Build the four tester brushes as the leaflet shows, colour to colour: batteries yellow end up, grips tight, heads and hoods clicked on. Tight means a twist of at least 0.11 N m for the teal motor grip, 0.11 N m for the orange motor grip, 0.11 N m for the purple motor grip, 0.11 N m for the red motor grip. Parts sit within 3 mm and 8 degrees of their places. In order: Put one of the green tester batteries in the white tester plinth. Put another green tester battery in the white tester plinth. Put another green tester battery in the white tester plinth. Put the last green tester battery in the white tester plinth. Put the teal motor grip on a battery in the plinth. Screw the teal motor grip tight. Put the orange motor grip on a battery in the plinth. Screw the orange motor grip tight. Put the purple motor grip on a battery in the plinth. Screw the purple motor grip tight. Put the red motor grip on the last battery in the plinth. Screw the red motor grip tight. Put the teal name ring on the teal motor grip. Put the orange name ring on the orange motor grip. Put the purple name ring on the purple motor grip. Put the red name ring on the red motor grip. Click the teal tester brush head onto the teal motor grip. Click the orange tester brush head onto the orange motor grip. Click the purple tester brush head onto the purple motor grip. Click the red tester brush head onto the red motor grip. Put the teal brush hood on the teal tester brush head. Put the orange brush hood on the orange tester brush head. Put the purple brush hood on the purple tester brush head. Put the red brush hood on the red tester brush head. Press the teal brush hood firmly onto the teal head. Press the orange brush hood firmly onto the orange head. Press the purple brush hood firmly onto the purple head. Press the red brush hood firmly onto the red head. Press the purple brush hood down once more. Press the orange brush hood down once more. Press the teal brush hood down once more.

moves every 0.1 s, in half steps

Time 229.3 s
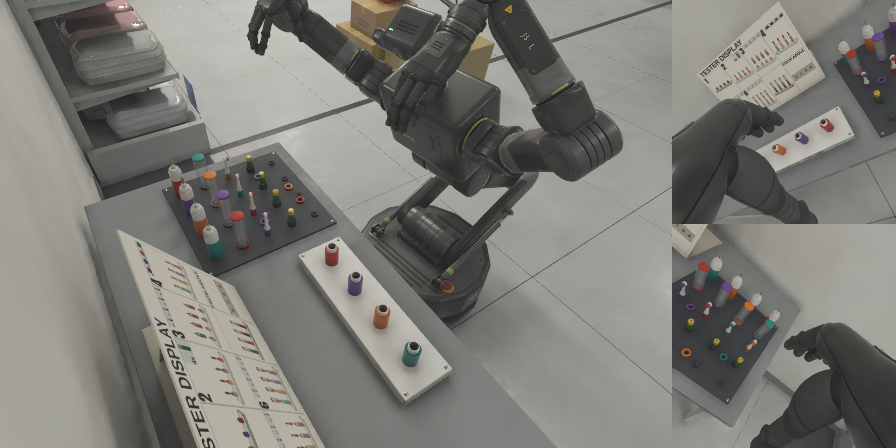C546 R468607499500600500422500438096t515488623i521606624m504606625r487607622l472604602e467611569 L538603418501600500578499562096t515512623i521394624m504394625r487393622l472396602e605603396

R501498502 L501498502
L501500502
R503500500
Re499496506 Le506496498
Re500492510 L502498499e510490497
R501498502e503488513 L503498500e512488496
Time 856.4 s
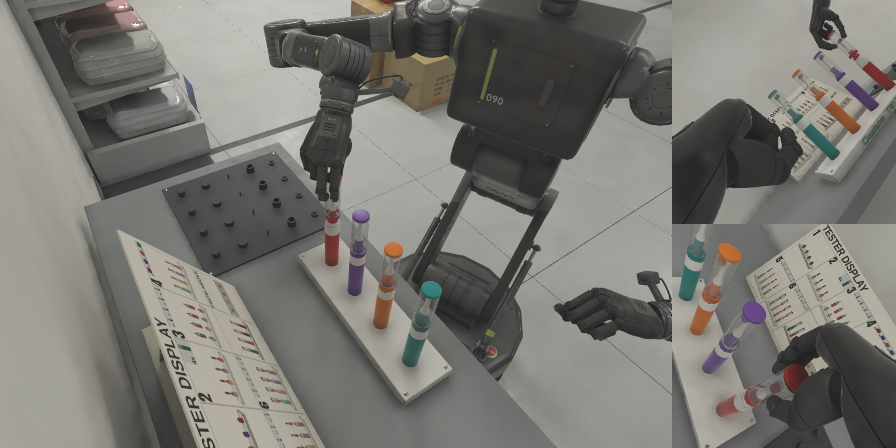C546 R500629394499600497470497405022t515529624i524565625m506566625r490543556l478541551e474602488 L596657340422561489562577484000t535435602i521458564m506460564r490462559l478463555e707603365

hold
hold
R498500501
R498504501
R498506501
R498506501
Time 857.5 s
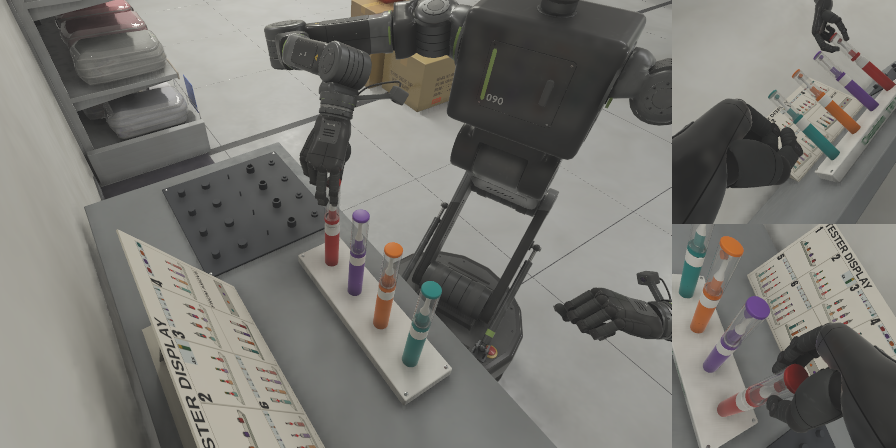C546 R500632393499600497470497405022t515529624i524565625m506566625r490543556l478541551e474603488 L596657340422561489562577484000t535435602i521458564m506460564r490462559l478463555e707603365

hold
hold
R500498503
hold
hold
R500500503
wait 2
R500500500t502516496
R500502500
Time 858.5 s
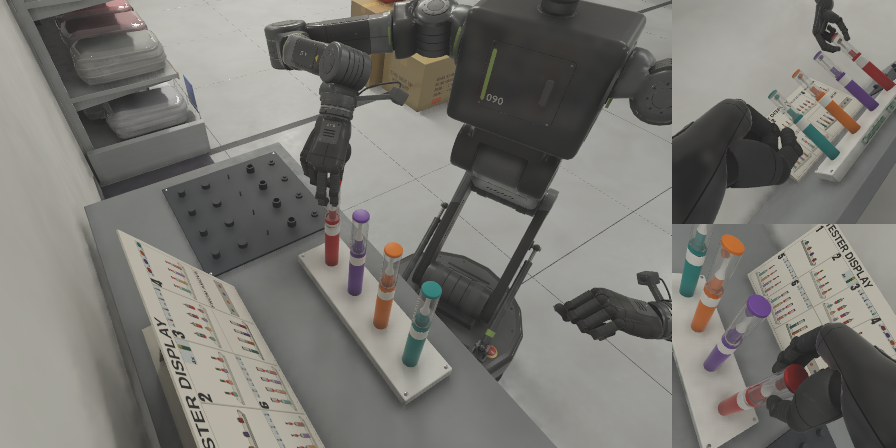C546 R500632394499600497470497405022t515529624i524565625m506566625r490543556l478541551e474603489 L596657340422561489562577484000t535435602i521458564m506460564r490462559l478463555e707603365

hold
R498502501
R497504500
R499506498
R500502500
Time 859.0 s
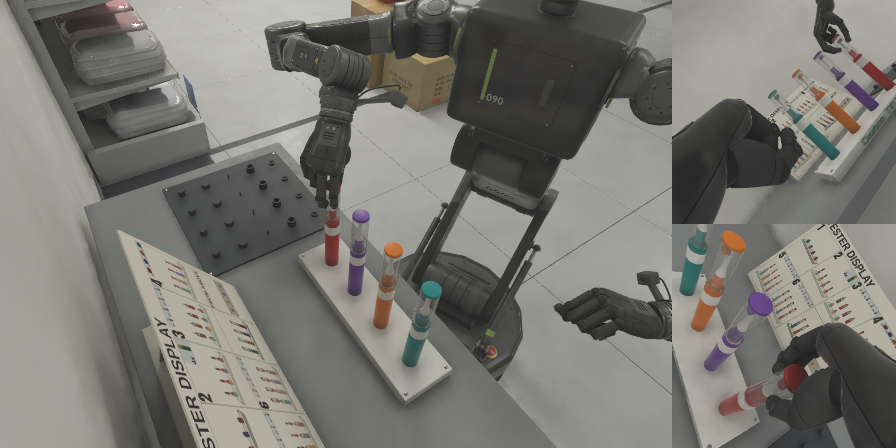C546 R500633394500600497470497405022t515529624i524565625m506566625r490543556l478541551e474604489 L596657340422561489562577484000t535435602i521458564m506460564r490462559l478463555e707603365

hold
R498498501
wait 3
R500500500t502522493i498488497m500489496
R500502500t502524491m500488495
R500504500t502525491i498487496
R498504501m500488495
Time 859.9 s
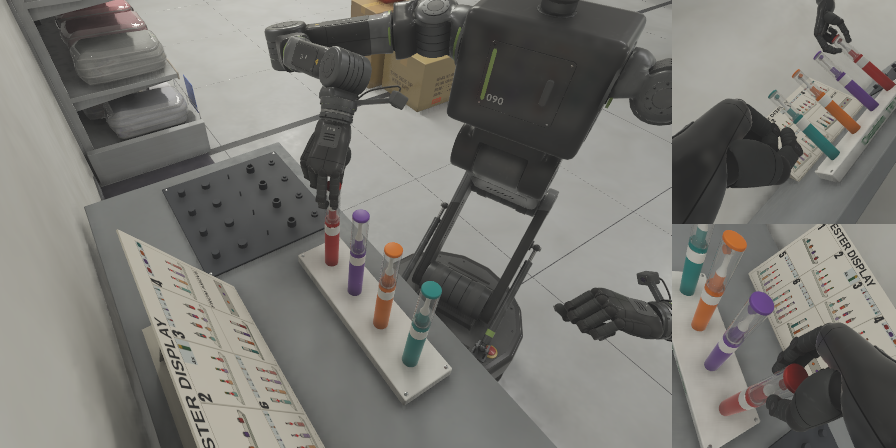C546 R500634394499600497470497405021t515529624i524565625m506565625r490543556l478541551e474604489 L596657340422561489562577484000t535435602i521458564m506460564r490462559l478463555e707603365

R498504501
R497506500
hold
R500506500
R500508500
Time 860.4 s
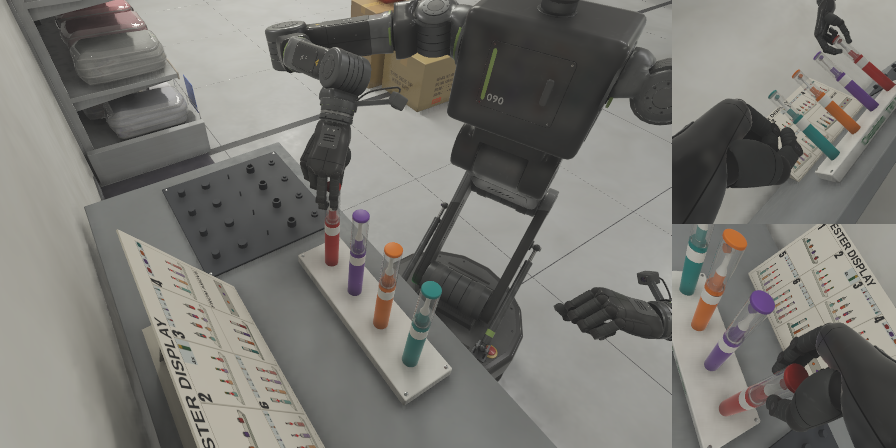C546 R500634394499600497470497405021t515529624i524565625m506565625r490543556l478541551e474604489 L596657340421561489562577484000t535435602i521458564m506460564r490462559l478463555e707603365

R498510501
hold
R498512501
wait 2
R497510500t501523492m500489496
R497508500t501521493i499489497
R498504501t501520494m500490497
R498502501t501519494i498490497m500491497
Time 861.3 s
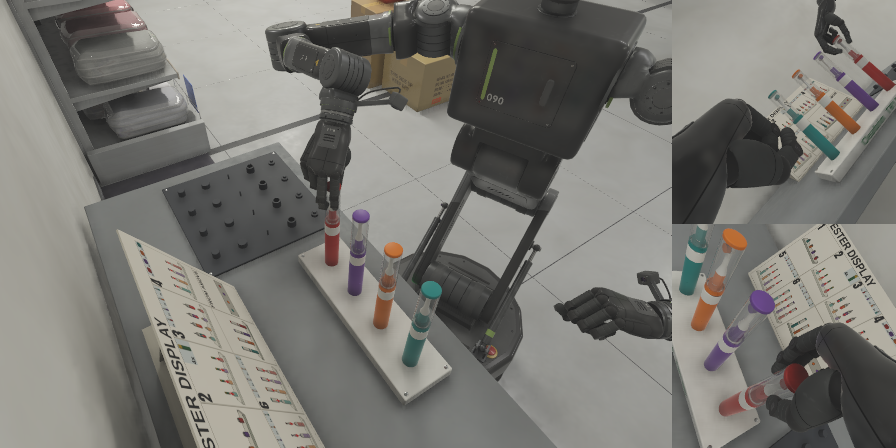C546 R500634394499600497470497405021t515529624i525565625m506565625r490543556l478541551e474604489 L596657340421561489562577484000t535435602i521458564m506460564r490462559l478463555e707603365

R498500501
R498496501t501518495i498491497
R500494500m500491497
R499494498t501517495
R500492500
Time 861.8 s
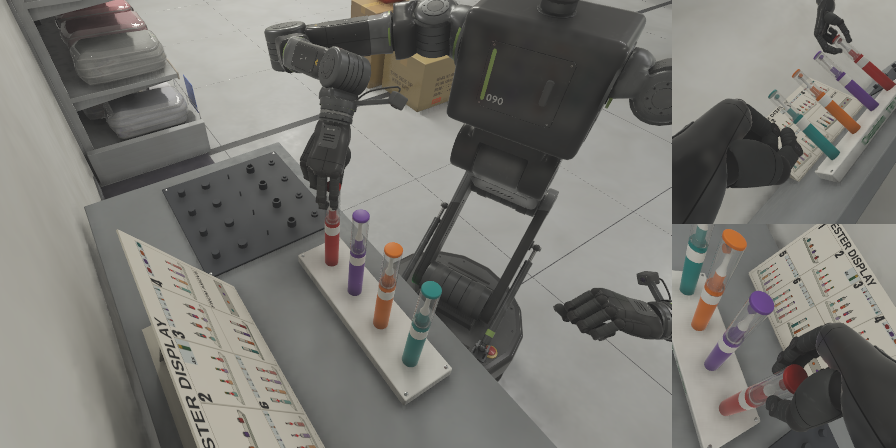C546 R500634394500600497470497405022t515528624i524565625m506565625r490543556l478541551e474604489 L596657340422561489562577484000t535435602i521458564m506460564r490462559l478463555e707603365

hold
R500492500
hold
hold
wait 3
R498500501
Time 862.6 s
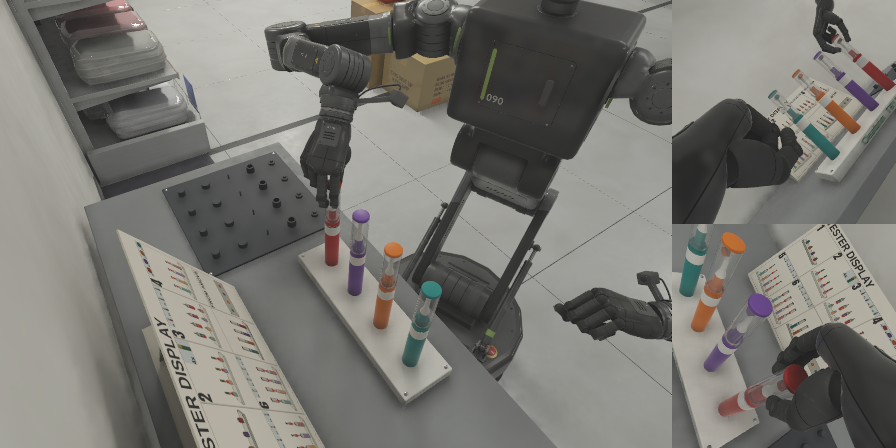C546 R500633393499600497470497405022t515528624i524565625m506565625r490543556l478541551e474604488 L596657340422561489562577484000t535435602i521458564m506460564r490462559l478463555e707603365

hold
hold
hold
R500498503
R500496503
R498494501
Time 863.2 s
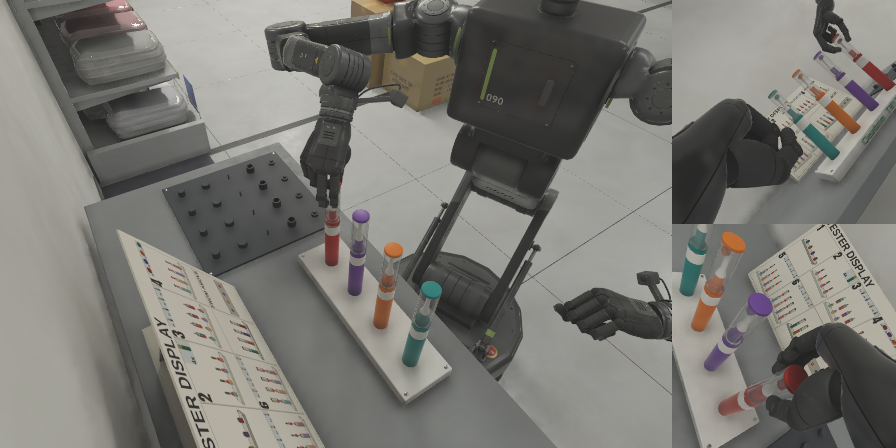C546 R500633394499600497470497405022t515528624i524565625m506565625r490543556l478541551e474604489 L596657340422561489562577484000t535435602i521458564m506460564r490462559l478463555e707603365

R498494501
hold
R498496501
R498496501
hold
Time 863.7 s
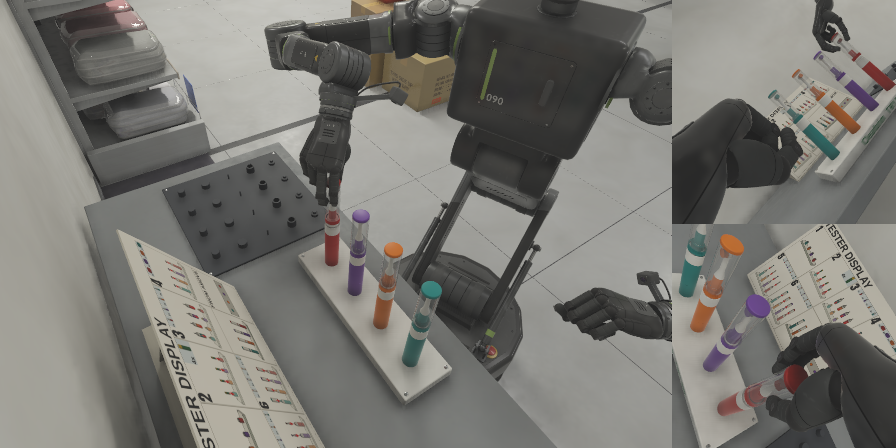C546 R500632394499600497470497405022t515528624i524565625m506565625r490543556l478541551e474603489 L596657340422561489562577484000t535435602i521458564m506460564r490462559l478463555e707603365

hold
R500500500
R500502500
R500504500
R500504500501500502500
hold
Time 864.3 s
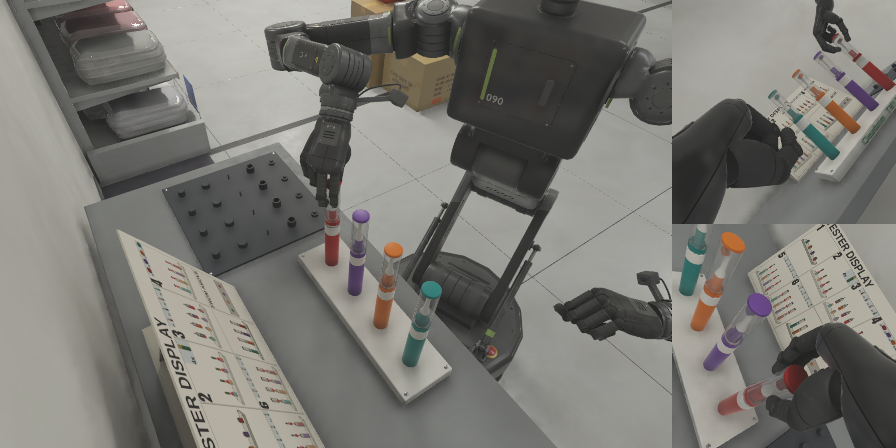C546 R500633394499600497470497405022t515528624i524565625m506565625r490543556l478541551e474604488 L596657340422561489562577484000t535435602i521458564m506460564r490462559l478463555e707603365

R498502501
hold
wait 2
R500500500t502525492i498488497m499488495
R500502500t503527490i498487496m499486494
R500504500t503528490i498486496
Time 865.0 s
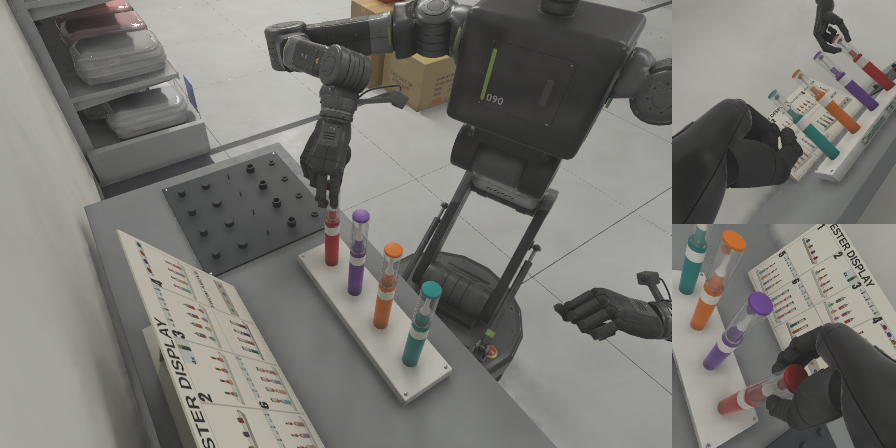C546 R500633394499600497470497405021t515529624i524565625m505565625r490543556l478541551e474604488 L596657340422561489562577484000t535435602i521458564m506460564r490462559l478463555e707603365

R500504500
Rt502527490i498486495
R500502500
R498504501
R500506500
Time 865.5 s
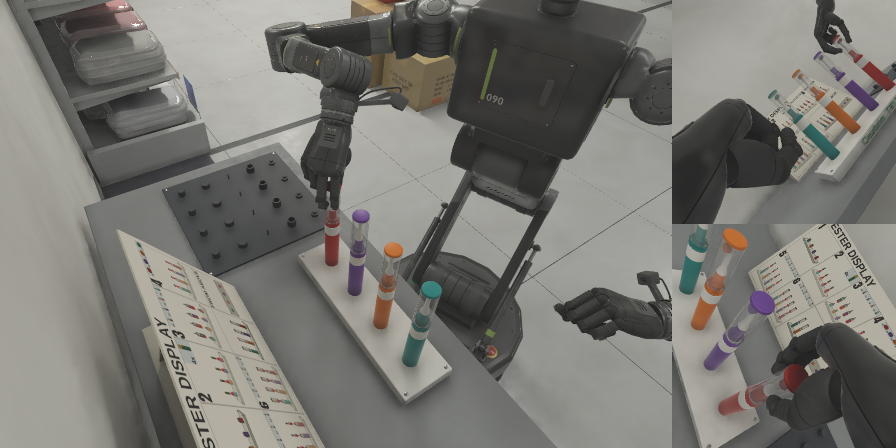C546 R500634394499600497470497405021t515529624i524564625m505565625r490543556l478541551e474604488 L596657340421561489562577484000t535435602i521458564m506460564r490462559l478463555e707603365

R500506500
R500506500
R498508501
R498510501
R500510500
R500512500
R500514500
R498516501
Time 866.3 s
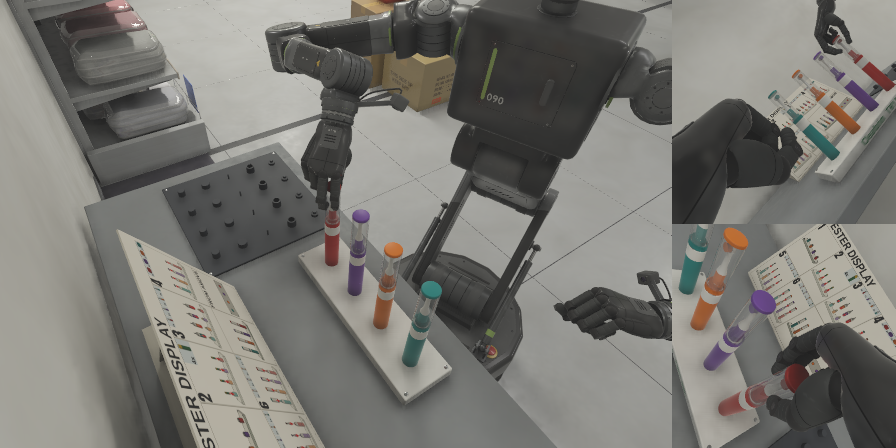C546 R500634394498600497470496405020t515529624i524564625m505565625r490543556l478541551e474605488 L596657341421561489562577484000t535435602i521458564m506460564r490462559l478463555e707603365

R498518501
R497518500
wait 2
Rt503526490i497488496m500488495
R498514501t503524492i498489497m500489496
R498512501t503522493i498490497m500490496
R498508501t503520494m501491497
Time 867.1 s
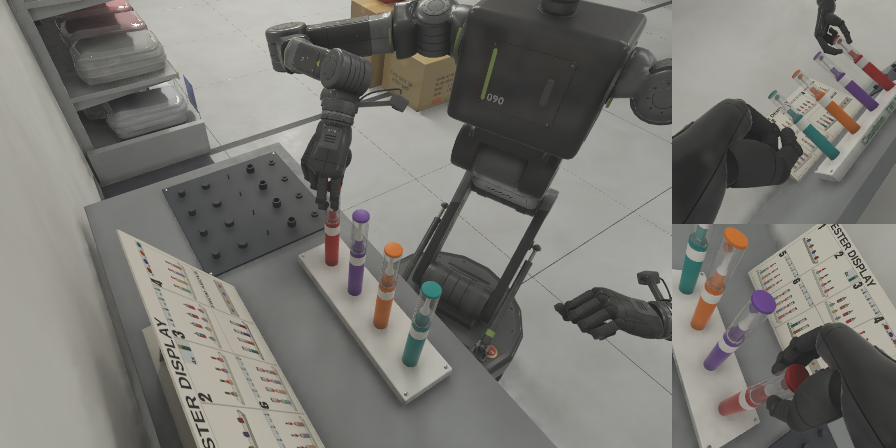C546 R500634393498600497470497405021t515529624i524564625m505565625r490543556l478541551e474605488 L596657340421561489562577484000t535435602i521458564m506460564r490462559l478463555e707603365

R498506501t502519494i498491497
R500504500m500491497
R500502500t502518495i498491498
R500500500m500492497
R500498500
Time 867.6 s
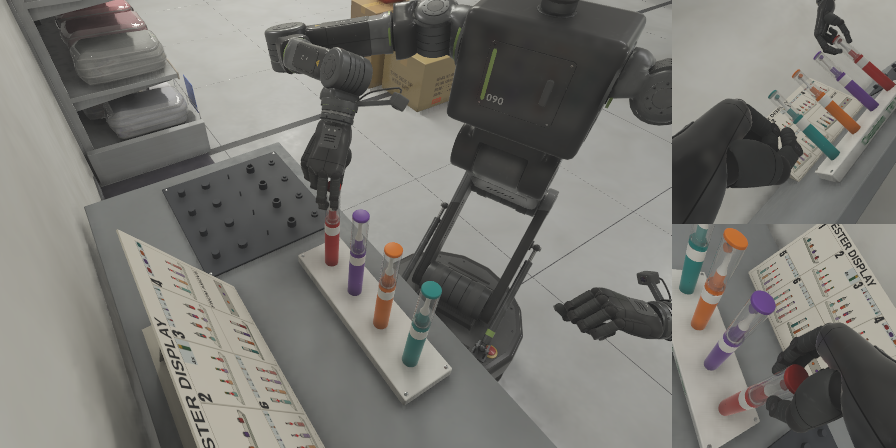C546 R500634393499600497470497405022t515528624i524565625m506565625r490543556l478541551e474605488 L596657340421561489562577484000t535435602i521458564m506460564r490462559l478463555e707603365

R498496501t502518495
hold
hold
R500498500i499491497
hold
hold
R498496501
hold
R498494501
hold
R500494500
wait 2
Rt501513497i499494498m500494498
Rt500504499i500498499m500498499
Rt500499500i500501500m500501500
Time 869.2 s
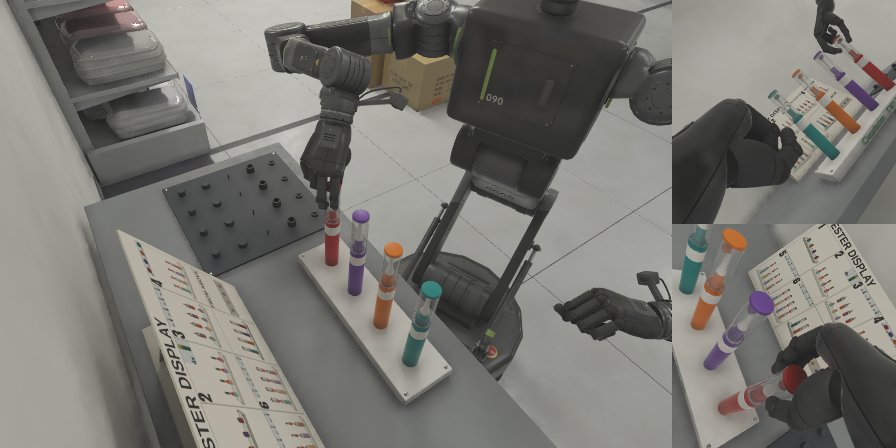C546 R500634393499600498470497405023t515527625i525565625m506566625r490543556l478541551e474604488 L596657340422561489562577484000t535435602i521458564m506460564r490462559l478463555e707603365

Rt500499500i500501500m500501500
Rt500499500i500502500m500502500
Rt500499500i500503500m500502500
Rt500495500i500505500m500505500r500499501l500499501
Rt500492500i499507500m500507500r500499502
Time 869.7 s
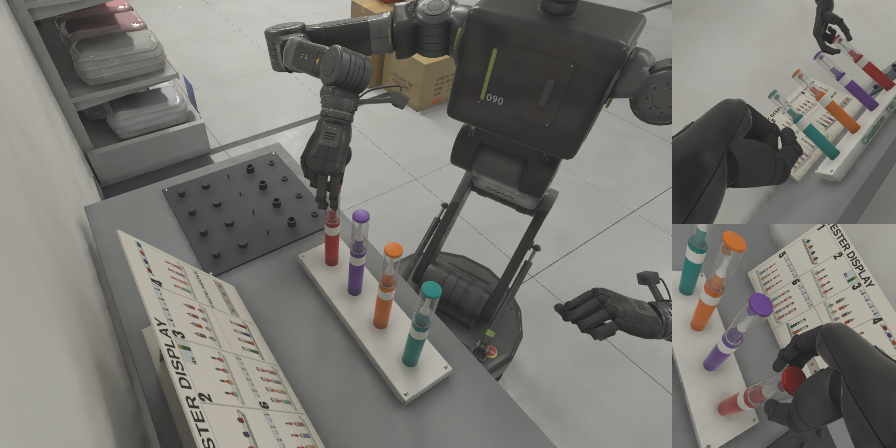C546 R500633393499600497470497405033t515523625i525570625m506571625r490542556l478541551e474604488 L596657340422561489562577484000t535435602i521458564m506460564r490462559l478463555e707603365

Rt500494500r500498506l500499504
Rr500499504
Rl501499506
Ri500501500r500498503
Rr500498503l501499504
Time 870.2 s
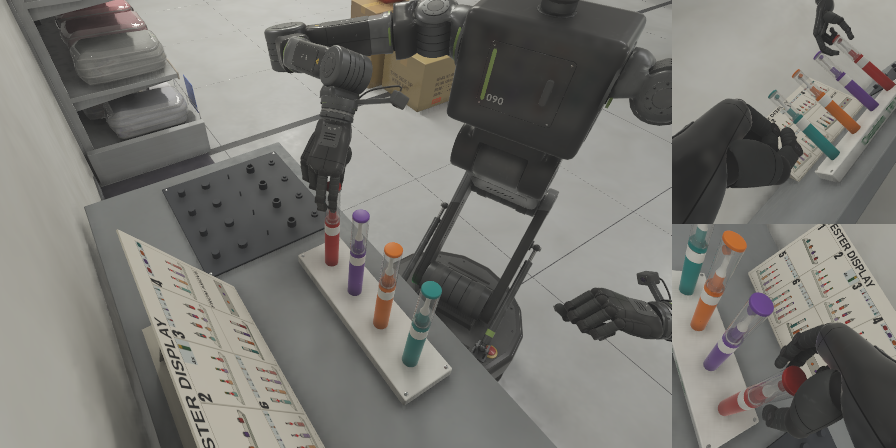C546 R500633393499600497470497405042t515518625i524575625m506575625r490540563l479539558e474604488 L596657340422561489562577484000t535435602i521458564m506460564r490462559l478463555e707603365

Rr500499503
hold
Rr500501501
Rr500501501
R498498501r500501501
R498490501
R498482501
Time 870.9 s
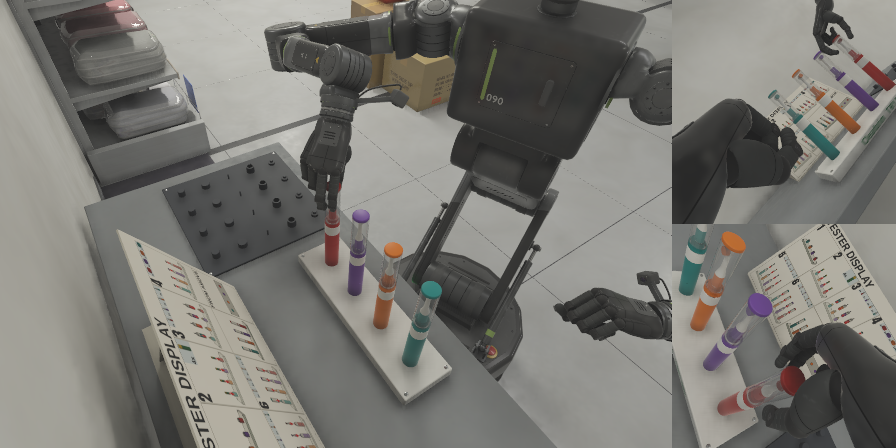C546 R500632394499600497470497405042t515518625i524575625m506575625r490540566l479539560e474604488 L596657340422561489562577484000t535435602i521458564m506460564r490462559l478463555e707603365

R500472500
R500462500
R500450500
R497446505t500498500i500502500m500503500
R484450515t500497500i500503500
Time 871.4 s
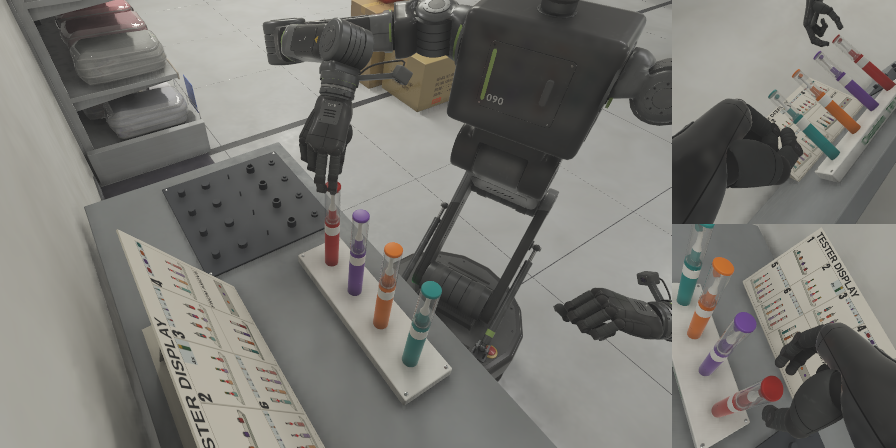C546 R500621394499600497470497405044t515517625i524576625m506576625r490540566l479539560e473600486 L596657340421561489562577484000t535435602i521458564m506460564r490462559l478463555e707603365

R468460531t500498500i500502500e501474536
R455476547t500494500i500506500m500506500e505478563
R447490559t500498500i500502500m500502500e510484582
R444500561t500494500i500506500m500506500e517488587
R441500561t500498500i500502500m500502500
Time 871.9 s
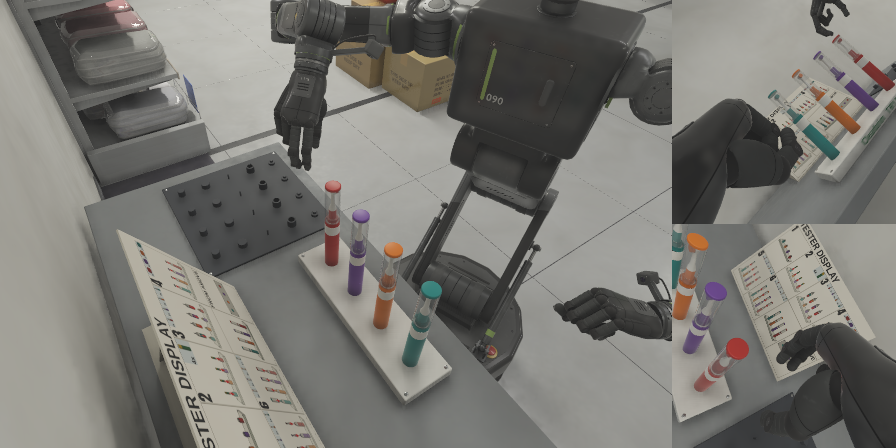C546 R487617407499600497470497405056t515512625i524583625m506583626r490540566l479539560e475596502 L596657340421561489562577484000t535435602i521458564m506460564r490462559l478463555e707603365

R446498557t500493500i500507500m500507500
R451502553t500498500i500502500m500502500
R455500547t500493500i500506500m500506500
R462500542t500497500i500503500m500503500
R467500535t500492500i500508500m500508500
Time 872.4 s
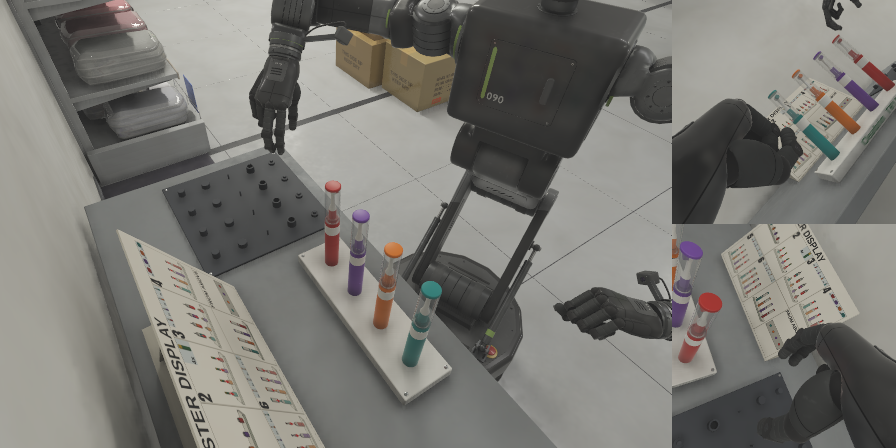C546 R475617420499600497470497405070t515505625i524589625m506589626r490540566l479539560e481591519 L596657340421561489562577484000t535435602i521458564m506460564r490462559l478463555e707603365

R473500527t500496500i500503500m500503500
R481500518t500492500i500507500m500507500
R487498513t500489499i500509500m500511500
Rt501488498i500512499m500513500
hold
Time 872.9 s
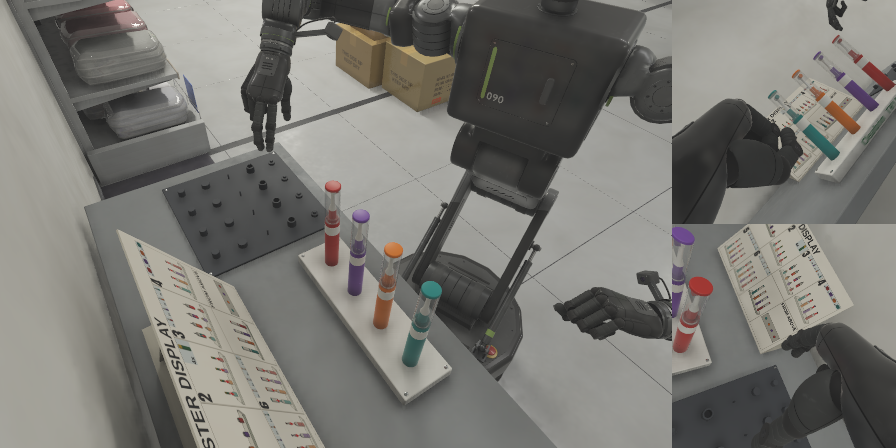C546 R472617424499600497470497405096t515489624i524605625m507605626r490540566l479539560e484589524 L596657340422561489562577484000t535435602i521458564m506460564r490462559l478463555e707603365

R499498498
hold
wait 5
R505498491t500501500i500499500m500499499
R510498481t500502501i500498501m500498500
R517500473t500507502i500496501m500496500
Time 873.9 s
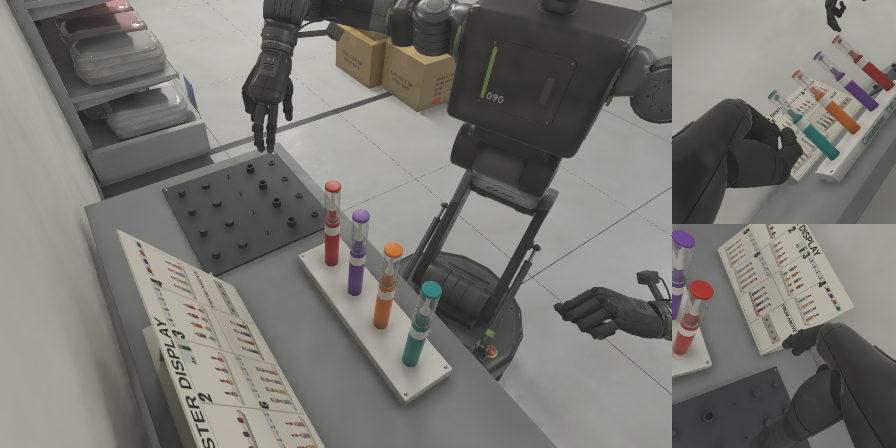C546 R473617422499600497470497405096t515489623i524605625m506605625r490540566l479539560e483590522 L596657341422561489562577484000t535435602i521458564m506460564r490462559l478463555e707603365

R523500468t500503501i500497501
R531498459
R536496450502500499500t500502500i500497500m500498500
R546498439t500503501i500499500m500499500
R551500433t500508502i500497501m500496501r500500498l500501498e473516416
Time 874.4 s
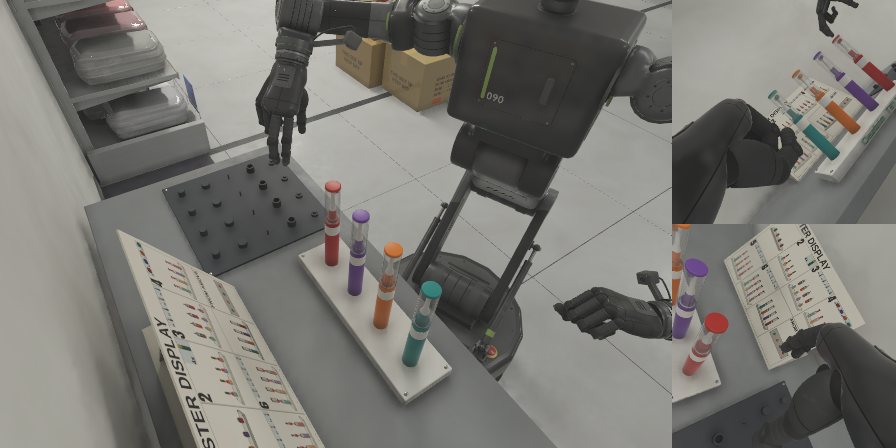C546 R481617410499600498470498405092t515494625i524600626m506601625r490540566l479539560e477595509 L596657340422561489562577484000t535435602i521458564m506460564r490462559l478463555e707603365

R557500425t500504500i500496500m500496500r500500501l500501500e476512404
R558498419t499501499i500496500m500496500r500500501l500500501
R561498414t499499498m500496499
R564500414t500501499i500498499m500496499
R563498413500500500500t500504500i500497500m500495500
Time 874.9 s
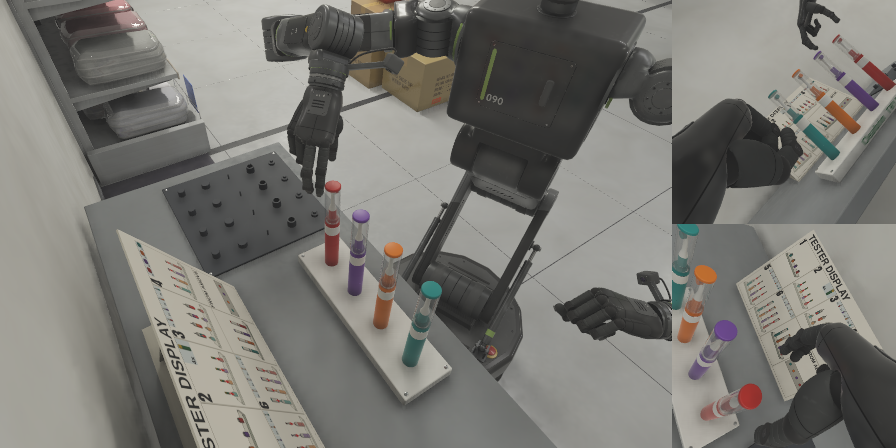C546 R498617389499600498470498405082t515498624i524595626m506595625r490540566l479539560e473598480 L596657340422561489562577484000t535435602i521458564m506460564r490462559l478463555e707603365

R563498413t500506500i500495499m500495500
R563498413500500500500t500506500i500495500m500495500
R564498414t500507500i500494500m500495500
R564500414500500500500i500494500m500495500e536490398
R564500414t500505500i500495500m500495500e543486403
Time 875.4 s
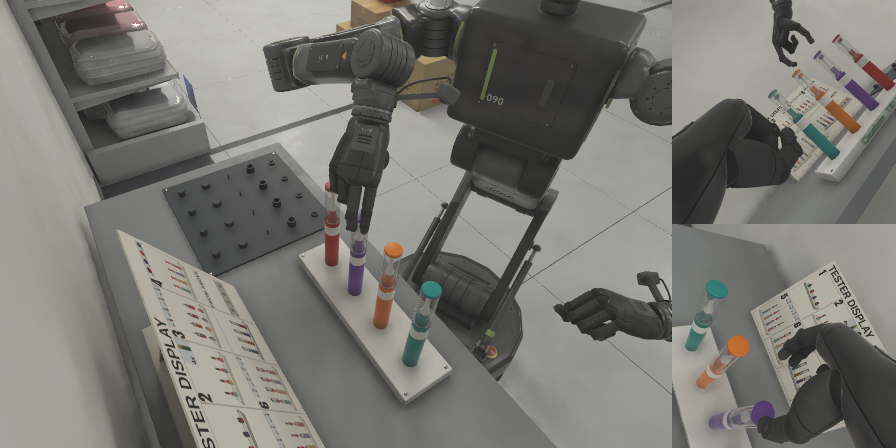C546 R515617366500600500470499405064t515507624i524586625m506587625r490540566l479539560e480597451 L596657340422561489562577485000t535435602i521458564m506460564r490462559l478463555e707603365

R563498415t500504500i500495500m500495500
R559498421499500498500t500504500i500495500m500495500
R556496429t500504500i500495500m500495500
R550500438t500504500i500496500m500495500
R541502446t500504500i500497500
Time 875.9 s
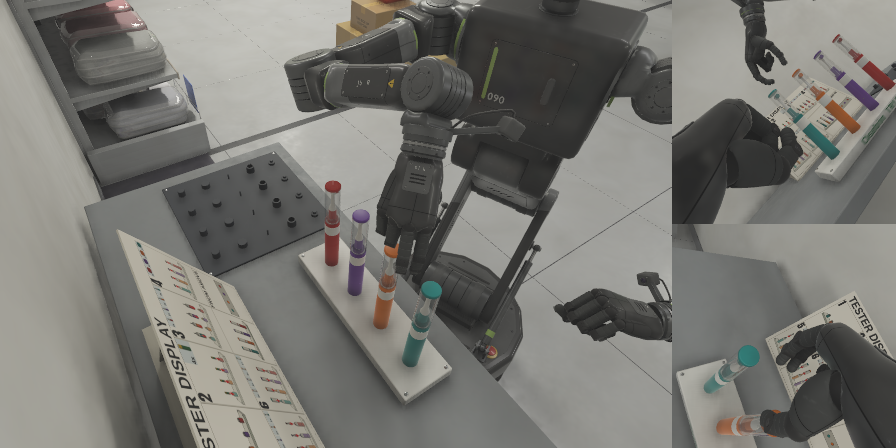C546 R530617345500600500470500405051t515513624i524579625m506579625r490540566l479539560e493595430 L596657340422561489562577485000t535435602i521458564m506460564r490462559l478463555e707603365

R532502453t500504500i500498500l500500499
R525508464t500501500
R517514476500500500500t500503500i500498500m500498500
R510518490t499500500i501500500m500500501
R503516497t500499500i500501500m500501500
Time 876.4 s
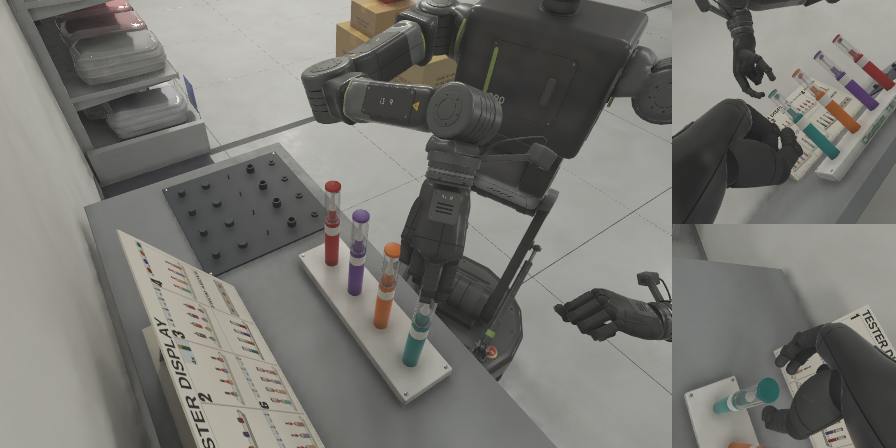C546 R536620336500600500470501405044t515517624i524576625m506576625r490540566l478539559e500595423 L596657340422561489562577485000t535435602i521458564m506460564r490462559l478463555e707603365

R501510502t500499500i500501500m500501500
hold
hold
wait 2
R498496504
R498496507
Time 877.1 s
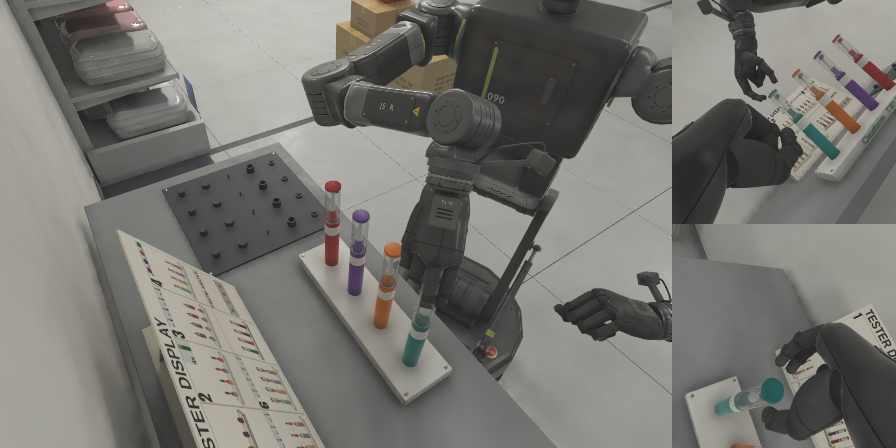C546 R537622336500600500470500405046t515516624i524577625m506577625r490540566l478539559e500596423 L596657340422561489562577485000t535435602i521458564m506460564r490462559l478463555e707603365

hold
hold
hold
R500506503e497496500
R500514503
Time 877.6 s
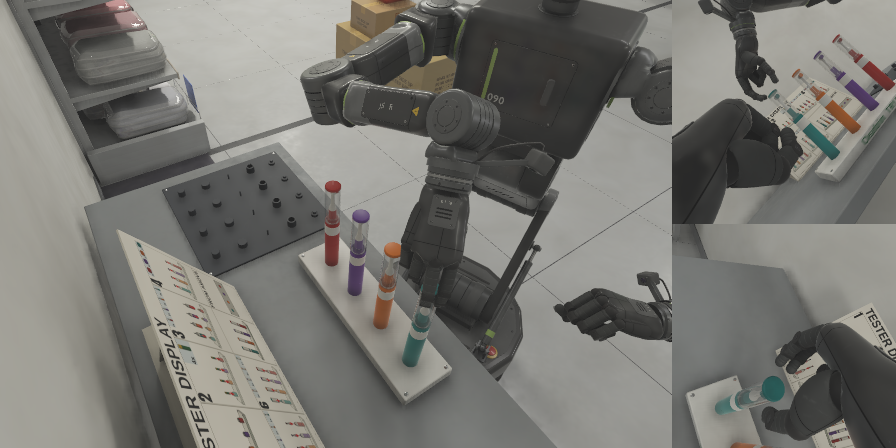C546 R537623337500600500470500405046t515516624i524577625m506577625r490540566l478539559e499596423 L596657340422561489562577485000t535435602i521458564m506460564r490462559l478463555e707603365

R500520503
R500522503
R500530503
R500532503
R500528503
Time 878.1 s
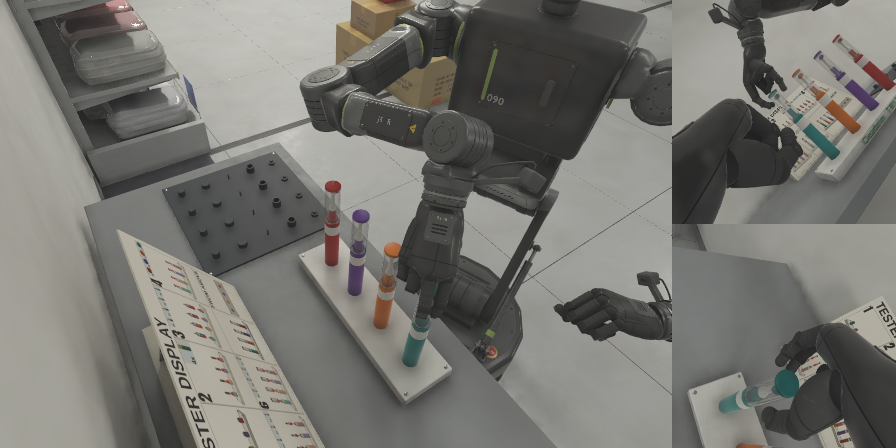C546 R537630337500600500470500405046t515516624i524577625m506577625r490540566l478539559e499600424 L596657340422561489562577485000t535435602i521458564m506460564r490462559l478463555e707603365

R500524503
R500518503
R498510501
R498504501
hold
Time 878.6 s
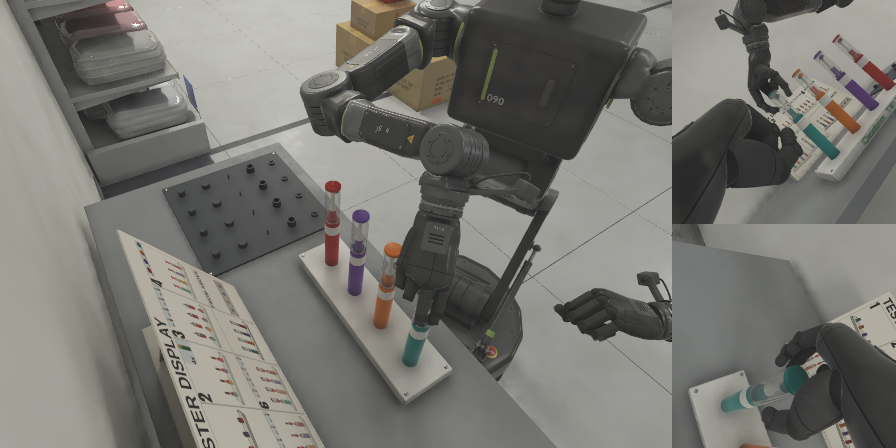C546 R537634337500600500470500405046t515516624i524577625m506577625r490540566l478539559e499603424 L596657340422561489562577485000t535435602i521458564m506460564r490462559l478463555e707603365

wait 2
Rt500505500i500495500m500495500
hold
Rt500505500i500495500m500495500
Rt500504500i500495500m500495500
Rt500504500i500495500m500495500
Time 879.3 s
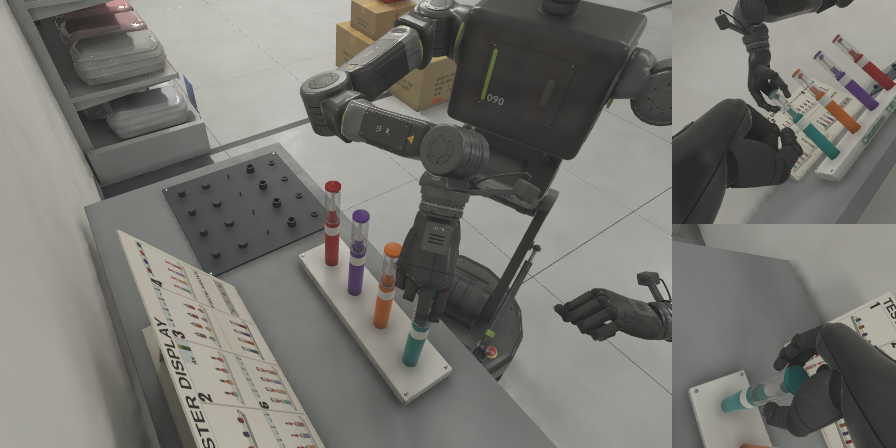C546 R537634337500600500470500405034t515522624i524571625m506571625r490540566l478539559e499603424 L596657340422561489562577485000t535435602i521458564m506460564r490462559l478463555e707603365

Rt500504500i500495500m500495500
Rt500504500i500495500m500495500
Rt500504500i500495500m500495500
Rt500500499i500495500m500499500
Rt500502500i500499500m500499500
